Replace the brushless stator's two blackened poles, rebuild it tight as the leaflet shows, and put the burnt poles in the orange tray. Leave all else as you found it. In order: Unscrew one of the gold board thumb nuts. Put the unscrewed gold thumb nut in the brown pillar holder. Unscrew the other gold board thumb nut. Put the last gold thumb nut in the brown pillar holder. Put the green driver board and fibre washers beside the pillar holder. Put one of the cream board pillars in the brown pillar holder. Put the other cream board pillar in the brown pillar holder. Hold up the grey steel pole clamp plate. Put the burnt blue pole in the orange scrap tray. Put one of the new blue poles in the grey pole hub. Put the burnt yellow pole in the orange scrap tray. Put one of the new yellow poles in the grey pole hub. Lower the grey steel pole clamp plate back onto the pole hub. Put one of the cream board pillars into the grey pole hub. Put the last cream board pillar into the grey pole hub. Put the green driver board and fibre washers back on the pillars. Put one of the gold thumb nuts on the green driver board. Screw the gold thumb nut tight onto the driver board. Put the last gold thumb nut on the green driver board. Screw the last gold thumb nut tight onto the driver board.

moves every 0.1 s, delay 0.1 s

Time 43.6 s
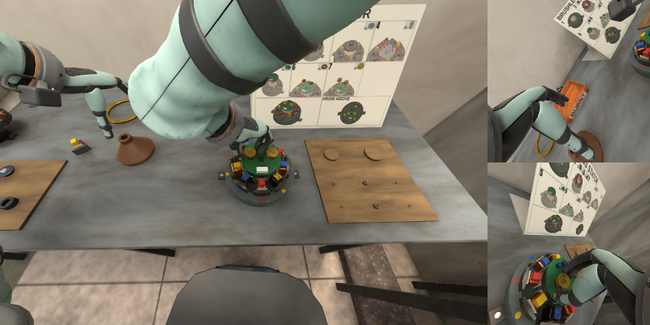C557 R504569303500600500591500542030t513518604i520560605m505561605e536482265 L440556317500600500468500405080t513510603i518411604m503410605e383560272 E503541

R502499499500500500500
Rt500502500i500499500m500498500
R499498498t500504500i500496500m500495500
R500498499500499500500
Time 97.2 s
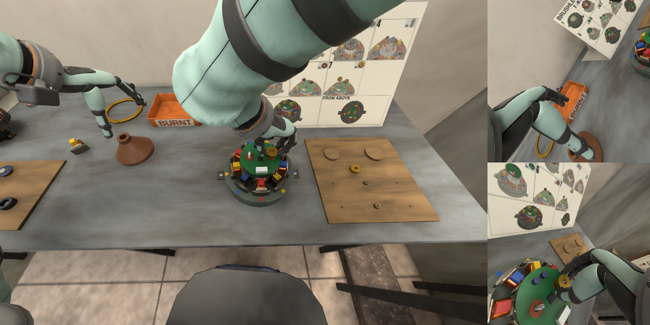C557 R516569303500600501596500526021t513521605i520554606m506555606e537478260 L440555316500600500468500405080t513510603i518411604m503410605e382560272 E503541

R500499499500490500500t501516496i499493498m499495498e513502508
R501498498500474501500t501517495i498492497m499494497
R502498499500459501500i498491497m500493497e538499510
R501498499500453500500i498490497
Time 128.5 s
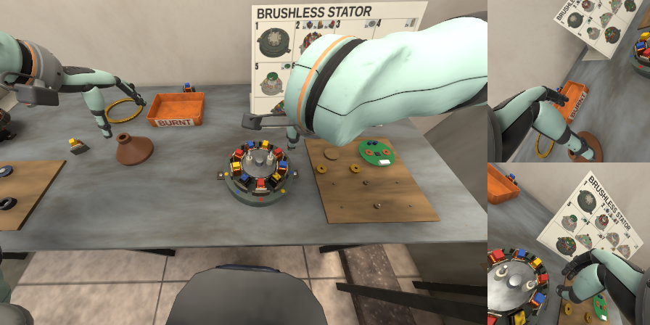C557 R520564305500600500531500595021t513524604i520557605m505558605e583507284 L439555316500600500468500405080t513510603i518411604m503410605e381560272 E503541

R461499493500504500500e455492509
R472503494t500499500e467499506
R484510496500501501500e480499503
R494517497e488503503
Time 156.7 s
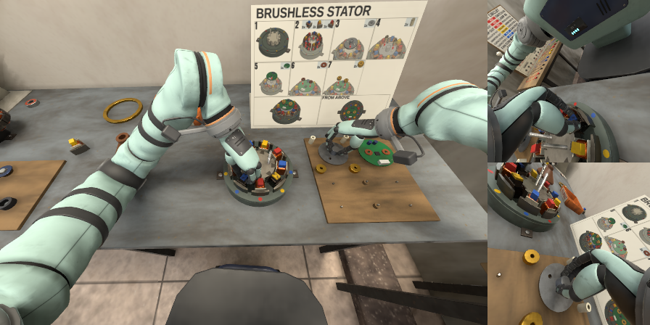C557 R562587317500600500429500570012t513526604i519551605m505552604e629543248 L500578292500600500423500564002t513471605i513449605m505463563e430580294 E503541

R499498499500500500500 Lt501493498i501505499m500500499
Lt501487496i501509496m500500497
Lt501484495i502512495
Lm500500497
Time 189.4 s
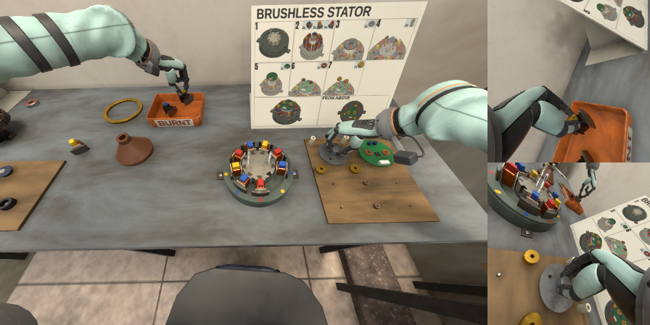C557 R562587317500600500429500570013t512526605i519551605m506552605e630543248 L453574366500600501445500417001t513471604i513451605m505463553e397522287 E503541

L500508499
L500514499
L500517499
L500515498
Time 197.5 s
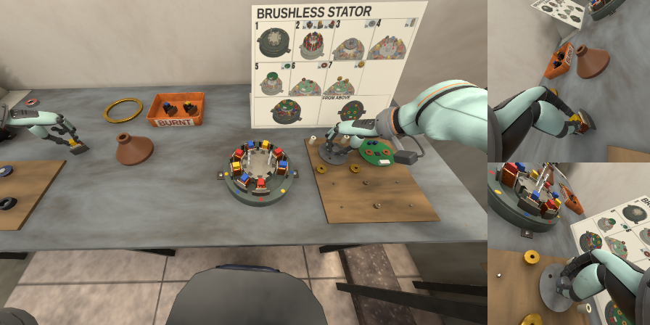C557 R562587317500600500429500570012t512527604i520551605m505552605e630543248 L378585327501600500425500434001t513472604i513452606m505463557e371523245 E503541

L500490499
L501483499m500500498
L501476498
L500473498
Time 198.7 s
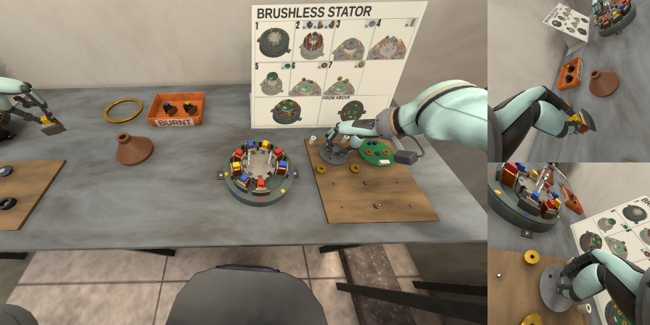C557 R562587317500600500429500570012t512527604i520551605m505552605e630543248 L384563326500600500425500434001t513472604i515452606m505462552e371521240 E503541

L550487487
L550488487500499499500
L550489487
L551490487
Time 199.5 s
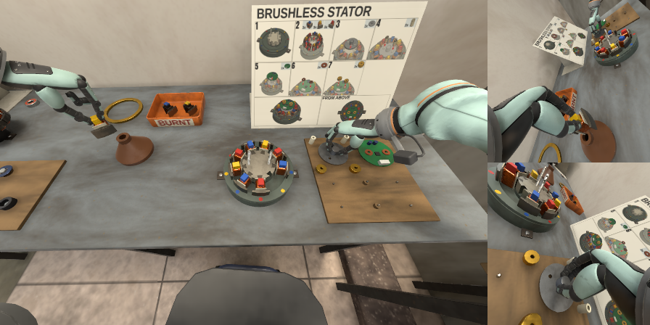C557 R562587317500600500429500570012t513527604i520551605m505552605e630543248 L427554315500600500426500433002t514472605i515452606m505462552e371519239 E503541

L551494487
L551495486500500499500
L551495486e513490532
L551495487
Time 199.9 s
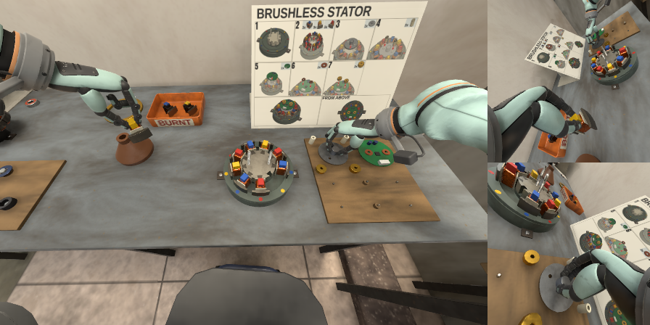C557 R562587317500600500429500570012t513527604i520551605m505552605e630543248 L452552309500600500426500433002t514472605i515452606m505462552e376516253 E503541

L551496487500499499500
L550497487
L550499487
L551500487
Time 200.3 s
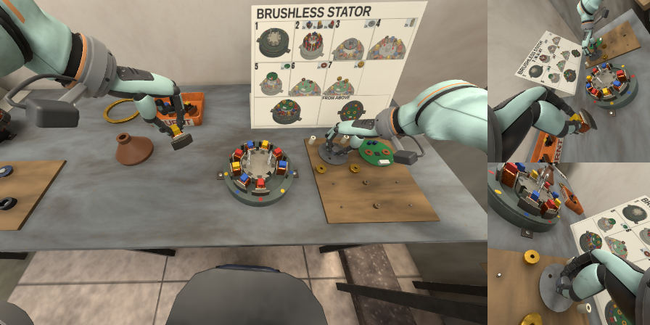C557 R562587317500600500429500570012t513527604i520551605m505552605e630543248 L474551304500600500427500432002t514472605i515452606m505462552e387510270 E503541

L551501487
L550503487
L549505487e549487528
L548509487500499499500e552488524
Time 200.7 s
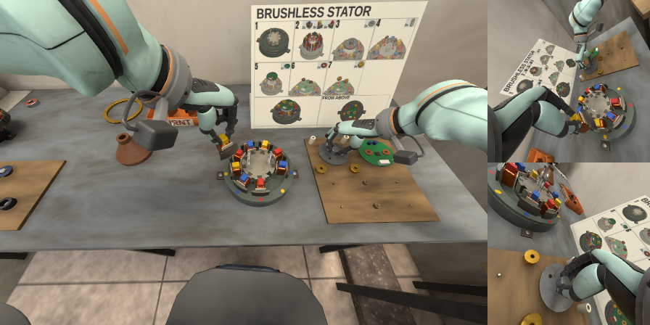C557 R562587317500600500429500570012t513527604i520551605m505552605e630543248 L497553298500600500427500432002t514472605i515452606m505462552e407503284 E503541

L547514487
L540520489
L528526493
L515526496
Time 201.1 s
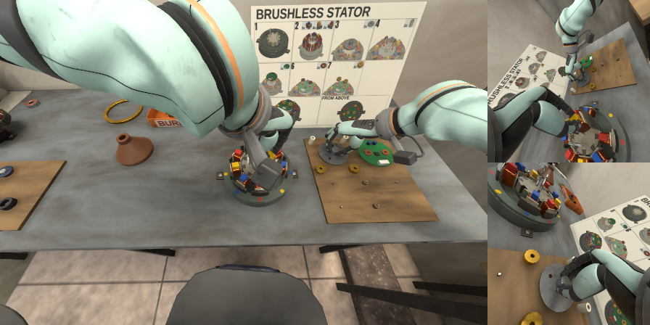C557 R562587317500600500429500570012t513527604i520551605m505552605e629543248 L515561293500600499427500431002t514472605i515452606m505462552e428502292 E503541

L504521498
L499515499
L499510500
L499506499t504485495
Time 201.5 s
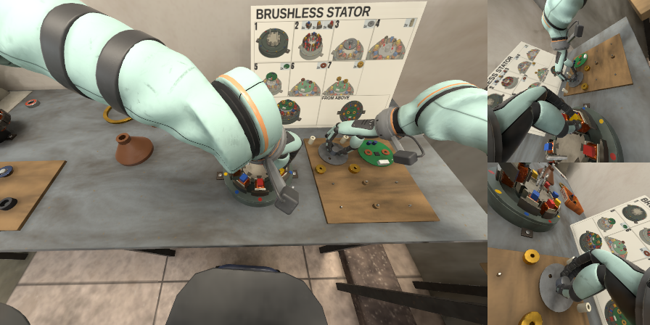C557 R562587317500600500429500570012t513527604i520551605m505552605e629543248 L518570292501600500427500431002t514472605i515452606m505462552e431506295 E503541

L499502499
hold
hold
hold
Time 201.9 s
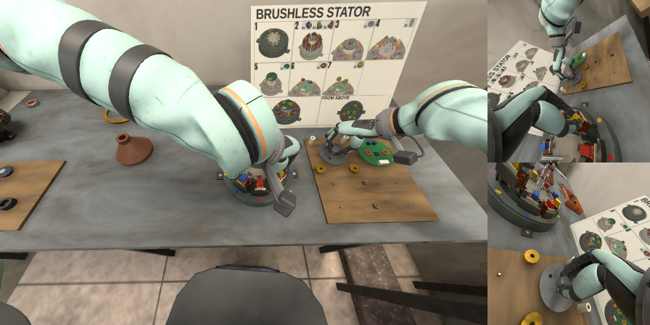C557 R562587317500600500429500570012t513527604i520551605m505552605e629543248 L518572292501600499427500431002t517472605i515452606m505462552e431507296 E503541

Lt500485495
L498498499
hold
hold
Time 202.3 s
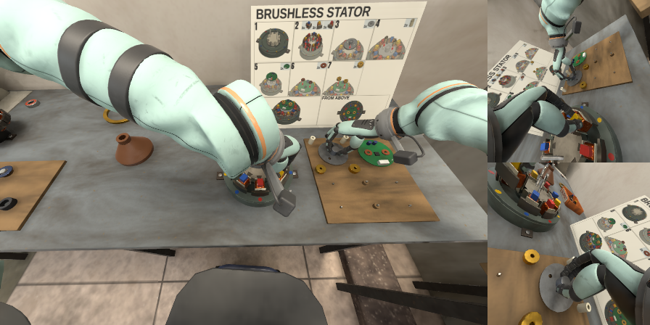C557 R562587317500600500429500570012t513527604i520551605m505552605e629543248 L518572293501600500427500431002t516472605i515452606m505462552e431507296 E503541

hold
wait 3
L498499500501504500500
L498498500502508500500
L498498500503509500500
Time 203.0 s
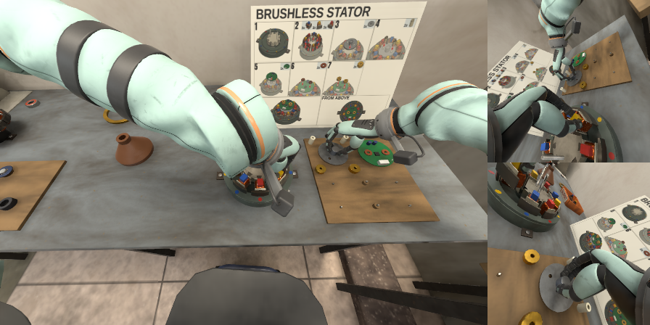C557 R562587317500600500429500570012t513527604i520551605m505552605e629543248 L518572293501600500424501435002t516472605i515452606m505462552e429509296 E503541

L499499500503508500500
L499498499502505500500
L499498499t499485495
hold
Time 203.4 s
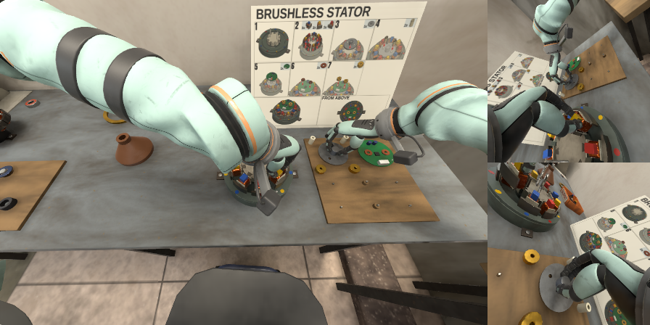C557 R562587317500600500429500570012t513527604i520551605m505552605e629543248 L518572293501600504418503442002t516472605i515452606m505462552e428510296 E503541

hold
hold
hold
hold
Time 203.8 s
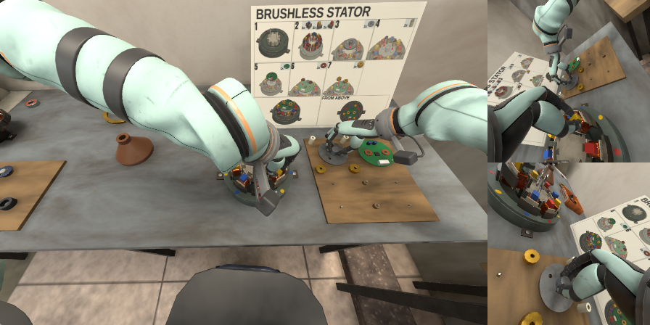C557 R562587317500600500429500570012t513527604i520551605m505552605e629543248 L518572293501600504418503442002t515472605i515452606m505462552e428510296 E503541

L499498499500499500500
L499498498500497500500
L500500498501497499500
L500501498
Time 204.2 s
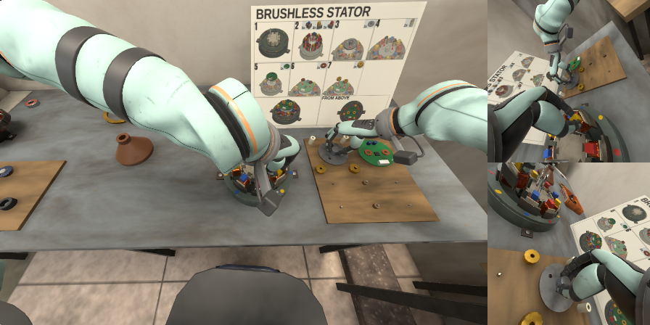C557 R562587317500600500429500570012t513527604i520551605m505552605e629543248 L518572293501600504420503440002t514472605i515452606m505462552e429510296 E503541

L499502498
L499502499
L499503499
L499503499
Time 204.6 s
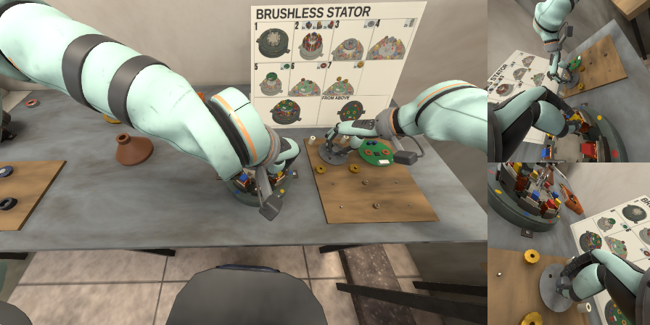C557 R562587317500600500429500570012t513527604i520551605m505552605e629543248 L518573293502600505420504440002t514472605i515452606m505462552e429511297 E503541

L498504499
R499498499 L499498499
L498497500
hold
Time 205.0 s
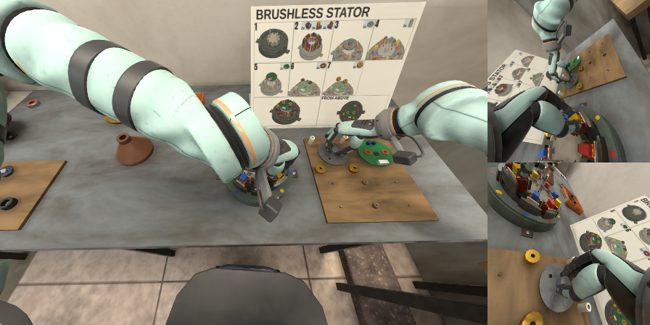C557 R562587317500600500429500570012t513527604i520551605m505552605e629543248 L518573293502600505420504440002t514472605i515452606m505462552e429511297 E503541

hold
hold
hold
L499495499500499501500
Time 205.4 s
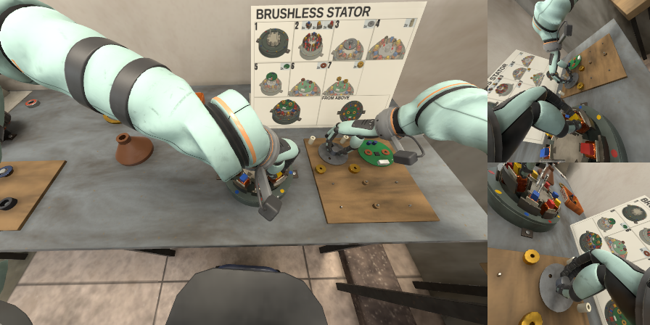C557 R562587317500600500429500570012t513527604i520551605m505552605e629543248 L518573293502600505420504440002t514472605i515452606m505462552e429511297 E503541

L499492499
hold
L499496499
hold
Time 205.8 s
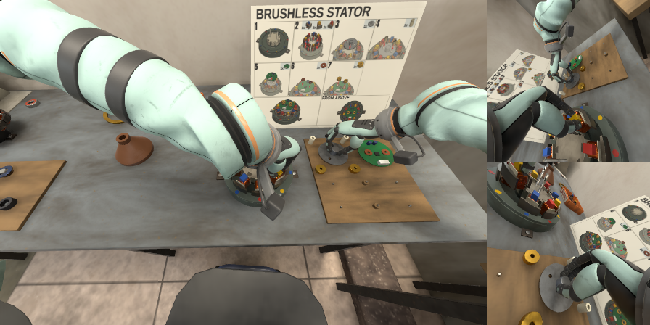C557 R562587317500600500429500570012t513527604i520551605m505552605e629543248 L518572293501600504421503439002t514472605i515452606m505462552e429509296 E503541

hold
hold
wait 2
L499499499499498499500
L499499499497493496500
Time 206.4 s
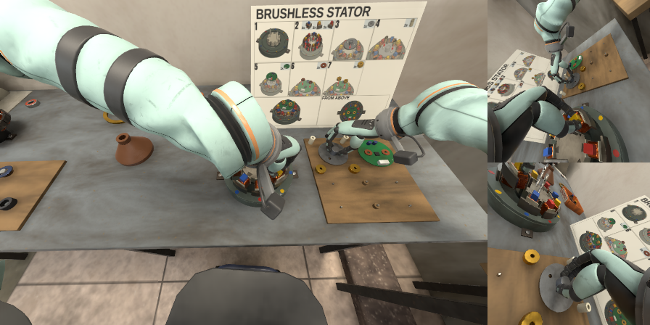C557 R562587317500600500429500570012t513527604i520551605m505552605e629543248 L518572293501600504422503438002t514472605i515452606m505462552e429509296 E503541

L499499499496492496500
L498501499t503485495
L499503499
L499503499
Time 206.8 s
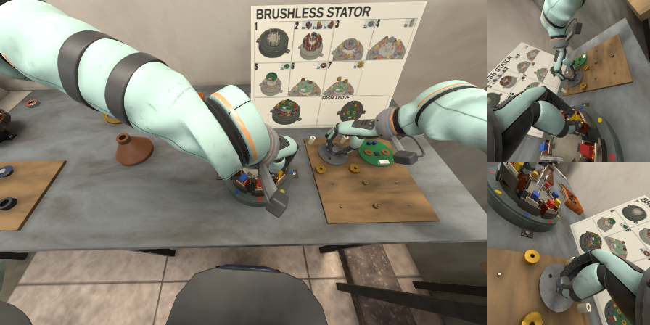C557 R562587317500600500429500570012t513527604i520551605m505552605e629543248 L518573293504600500426503432002t515472605i515452606m505462552e429510297 E503541

L499503499
L499503499
L498504499
L498503499
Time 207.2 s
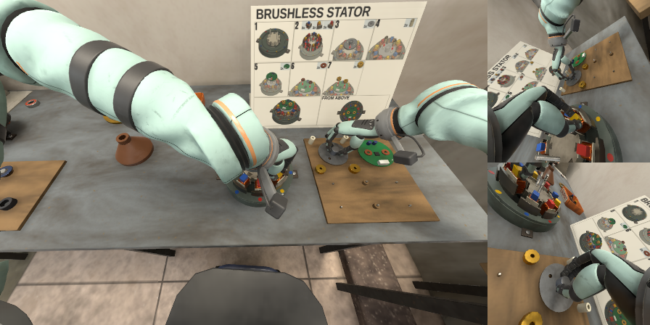C557 R562587317500600500429500570012t513527604i520551605m505552605e629543248 L518575293504600500426503433002t515472605i515452606m505462552e429511297 E503541

L499503499500500499500
L499503499
L499503499
L499503499
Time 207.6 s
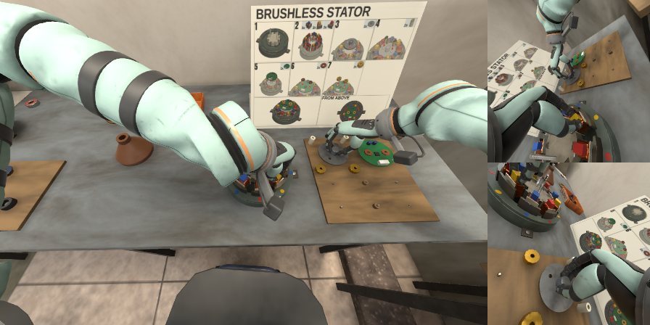C557 R562587317500600500429500570012t513527604i520551605m505552605e629543248 L518577293505600500426504433002t515472605i515452606m505462552e429513298 E503541

L499502498
hold
L499499499
L499499499
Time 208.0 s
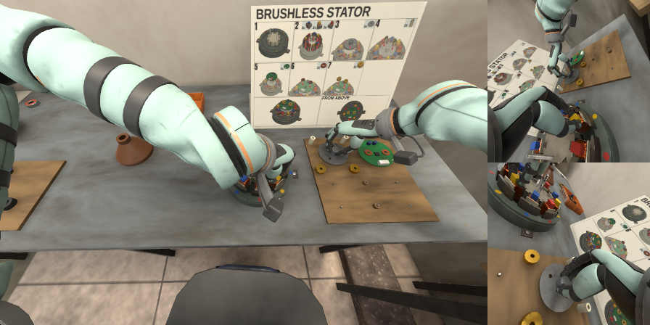C557 R562587317500600500429500570012t513527604i520551605m505552605e629543248 L518578293505600500426504433002t515472605i515452606m505462552e429514298 E503541

hold
Lt500492498i500508497
Lt500501500i500501500
Li500499500
Lt500502500i500498500
Lt500502500i500498500
L499498499500499500500t500503500i500497500
L499493499t500507500i500491500m500501504
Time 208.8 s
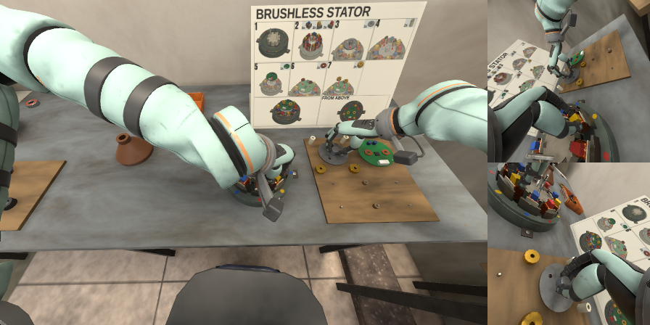C557 R562587317500600500429500570012t513527604i520551605m505552605e629543248 L518578293505600500427504432006t515475605i515449606m505462552e430514298 E503541

L499485499500500500500t499506499i499491499m500502506
L495477500i498493499m500501507
L486472502500498500500m500500505
Rt500515495i499492497 L475471506500495501500t499501500m500499504
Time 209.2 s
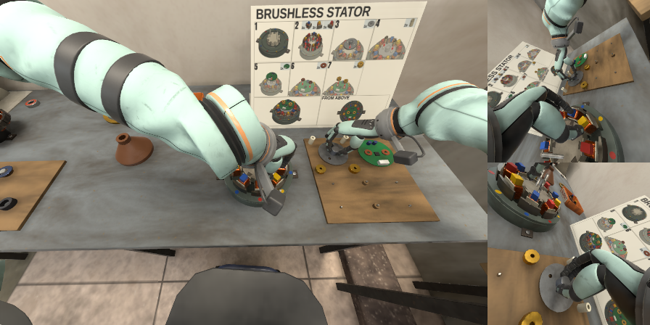C557 R562587317500600500429500570012t513527604i520551605m505552605e629543248 L516571293505600500427504432015t514480604i514441605m505464558e427510296 E503541

L463474510500493501500m500500503
L455480512500492501500i500501500
L452485513500492501500
L451487513500491501500
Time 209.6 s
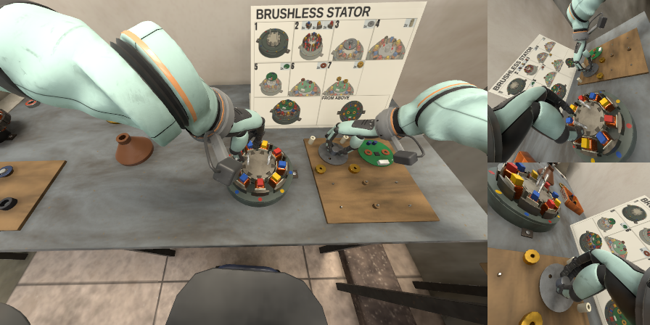C557 R562587317500600500429500570012t512527604i520550605m505552605e629543248 L497560299504600501436503423016t513481604i513441605m506464562e406505285 E503541

L451489513499490502500
L451492513499490502500
L450493514500490502500
L450494514500490502500
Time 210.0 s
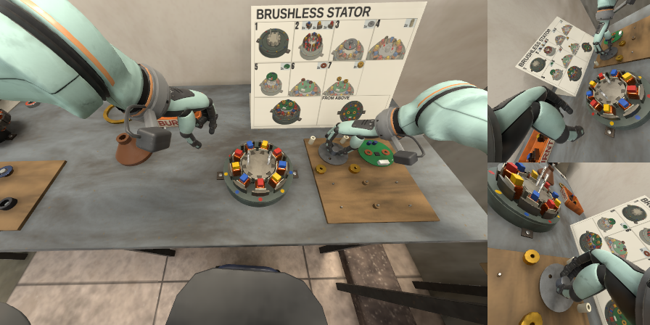C557 R562587317500600500429500570012t512527604i520550605m505552605e630543248 L476557306503600501448502415016t513481604i513441605m506464562e389508271 E503541

L450495514500490502500
L450496514499490502500
L450497514499491501500
L452498513500492501500
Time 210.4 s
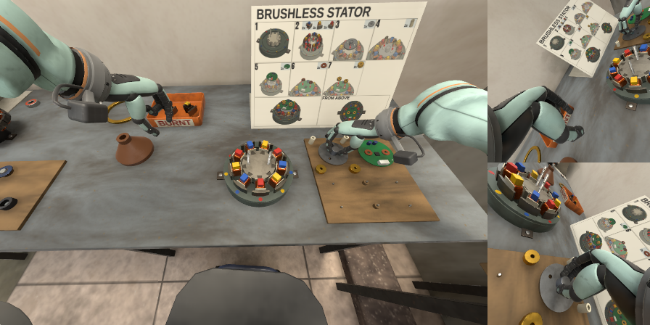C557 R562587317500600500429500570012t512527604i520550605m505552605e630543248 L454555312502600500460501408016t513481604i513441605m506464562e378514257 E503541

L456499511500493502500
L466500509500495502500
L478501506500497501500
Rt502515495 L488500503
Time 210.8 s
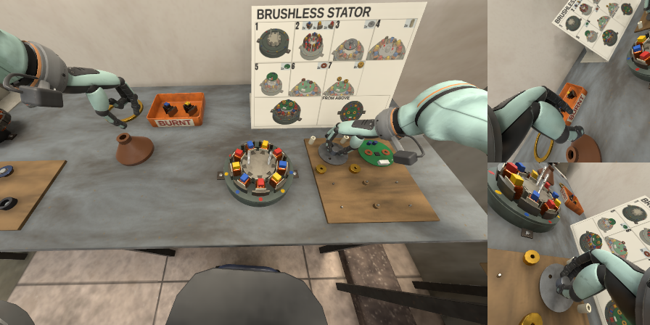C557 R562587317500600500429500570012t512527604i520550605m505553605e630543248 L440555317500600500467500406016t513481604i513441605m506464562e374516249 E503541

hold
hold
hold
L500499499
R500497499
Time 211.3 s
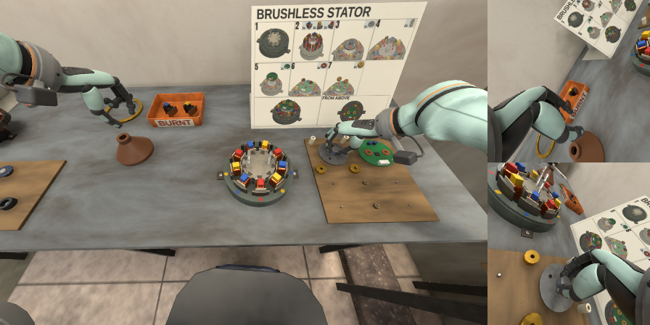C557 R562587317500600500429500570012t512527604i520550605m505552605e630543248 L438556317500600500468500405016t513481604i513441605m506464562e373517247 E503541

R500492499
R499486499500501500500
R491479497500505500500
R482473494500509500500
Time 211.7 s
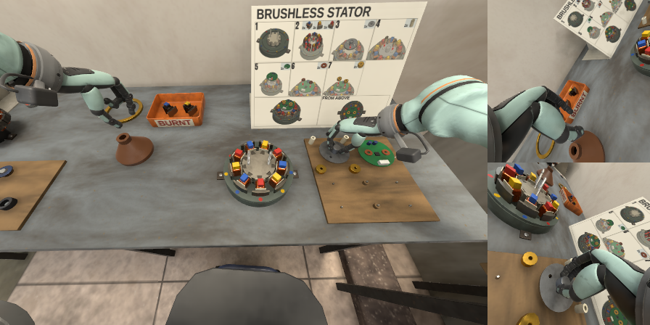C557 R561583317500600500430500571012t513527604i520550605m505552605e629541249 L438556317500600500468500405016t513481604i513441605m506464562e373517247 E503541

R471471491500514500500
R462471488500519500500
R457473487500523500500
R455475487500525501500
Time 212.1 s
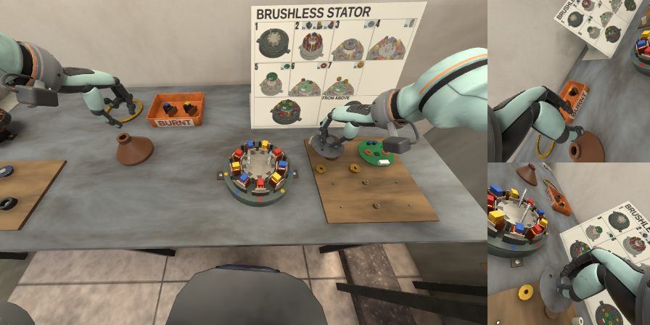C557 R547572313501600500449500586012t513527604i520550605m505552605e623536261 L438556317500600500468500405016t513481604i513441605m506464562e373517248 E503541

R454477487500525501500
R454479487500525500500
R453482487501524500500 L500498498
R453485486501522500500
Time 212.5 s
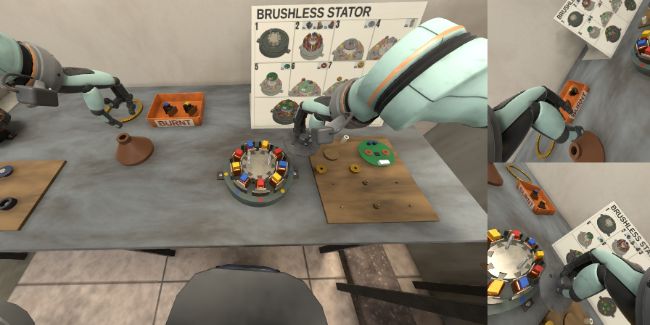C557 R527563308501600500485500599012t513527604i520550605m505552605e602521280 L438556317500600500468500405016t513481604i513441605m506464562e373517247 E503541

R458491487500518501500
R466497489500514501500
R480504493500509501500
R493507496501504501500
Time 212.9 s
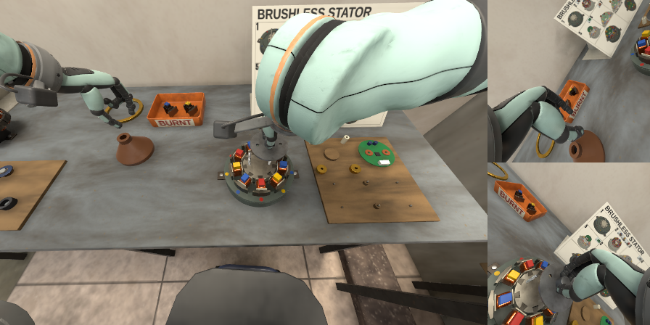C557 R510561303501600500510500600012t513527604i520550605m505552605e581509286 L438556317500600500468500405016t513481604i513441605m506464562e374517247 E503541

R500504498
R501500499500500500500
hold
hold
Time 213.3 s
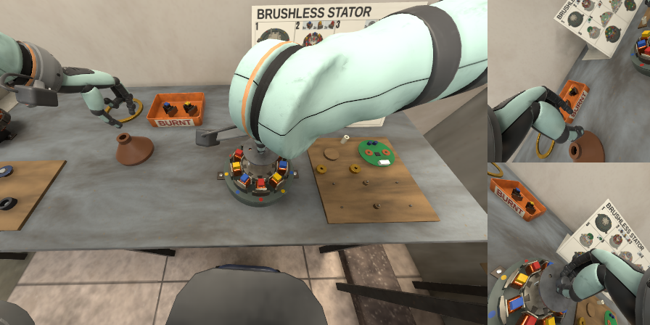C557 R509564303501600501512499599012t513527604i520550605m505552605e580509286 L438556317500600500468500405016t513481604i513441605m506464562e373517247 E503541

hold
hold
Rt503516495i498492497
hold
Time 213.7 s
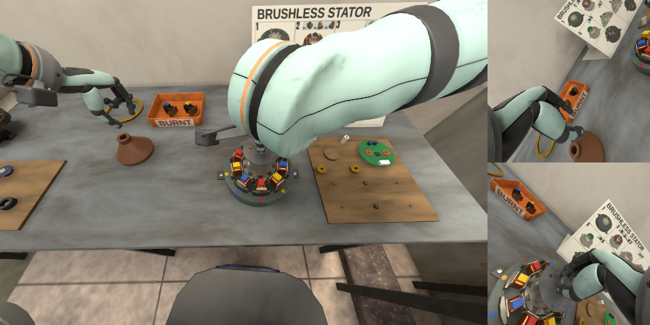C557 R509564303501600500512499599012t513527604i520550605m505552605e580509287 L438556317500600500468500405016t513481604i513441605m506464562e374517247 E503541

hold
hold
R500498498500498499500
R500499498
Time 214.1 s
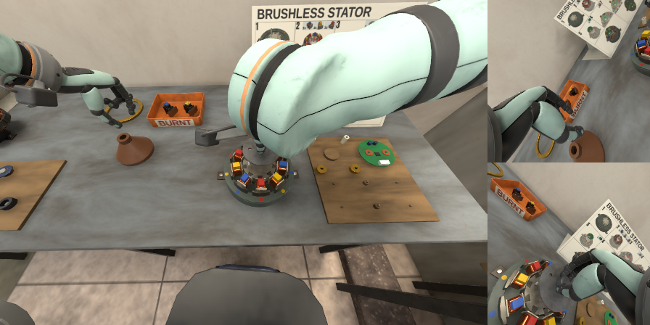C557 R509564303501600500512499599012t514527604i520551605m505552605e580509287 L438556317500600500468500405016t513481604i513441605m506464562e374517247 E503541

R501500499
R501501499
R501502499
R501503499
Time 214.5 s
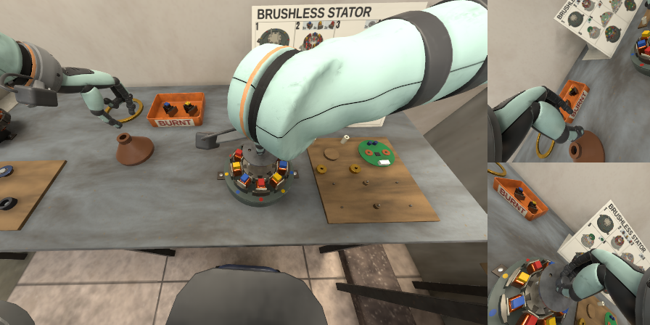C557 R509565303502600500510499599012t514527604i520551605m505552605e579510287 L438556317500600500468500405016t513481604i513441605m506464562e374517247 E503541

R501504498
R501498499
hold
hold
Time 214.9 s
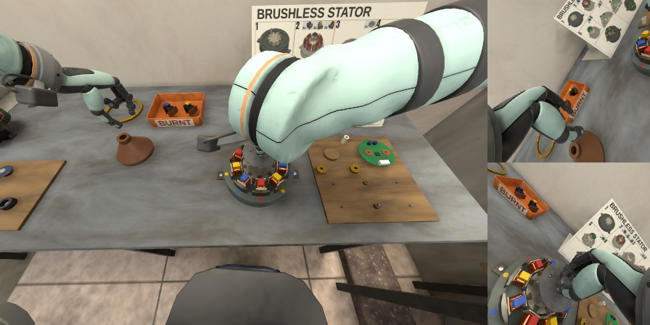C557 R509565303502600500510500599012t513527604i520550605m505552605e580510287 L438556317500600500468500405016t513481604i513441605m506464562e374517247 E503541

R501497498
hold
hold
R500496499501500500500t501515495
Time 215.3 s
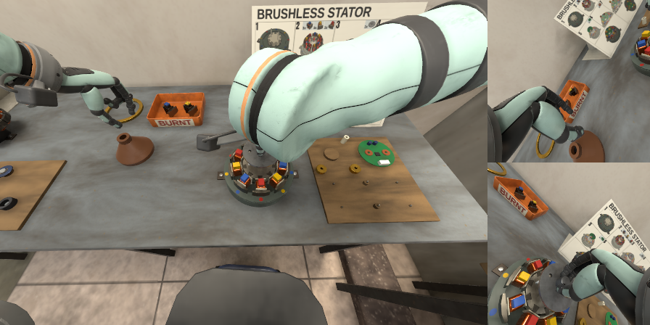C557 R509565303502600500510499599012t513527604i520550605m505552605e580510287 L438556317500600500468500405016t513481604i513441605m506464562e374517247 E503541

R500494499
R501494499
hold
R501498499
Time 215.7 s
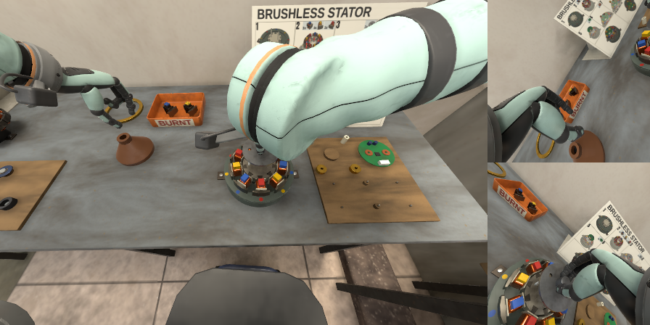C557 R509564303502600501510499599012t513527604i520550605m505552605e579509287 L438556317500600500468500405016t513481604i513441605m506464562e374517247 E503541

hold
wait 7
R501498498500498500500
R501498498500496499500
R501499498500496499500
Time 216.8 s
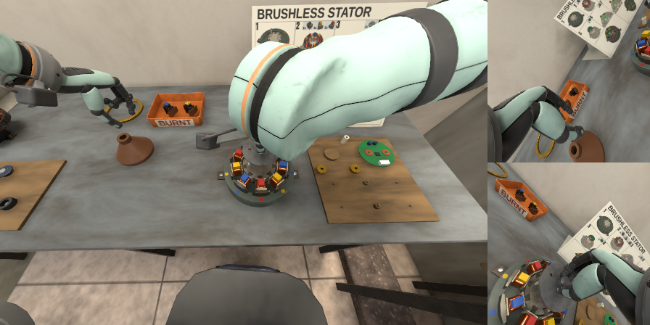C557 R509564303503600501507499600012t513527604i520550605m505552605e580510287 L438556317500600500468500405016t513481604i513441605m506464562e374517247 E503541

R500500499
R500501499500499500500
R501502499
R501502498
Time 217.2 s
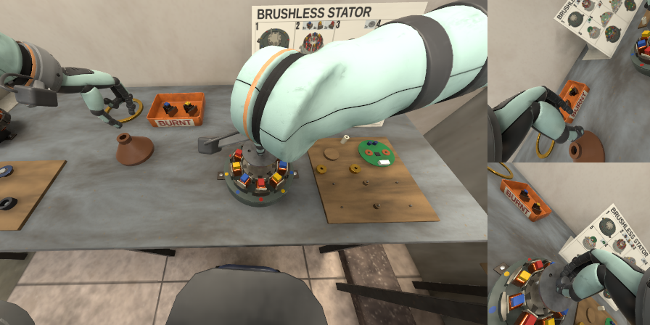C557 R509565303503600501505499600012t513527604i520550605m505552605e580511287 L438556317500600500468500405016t513481604i513441605m506464562e374517247 E503541

R501503498
R501503499
R501503499
R501503499
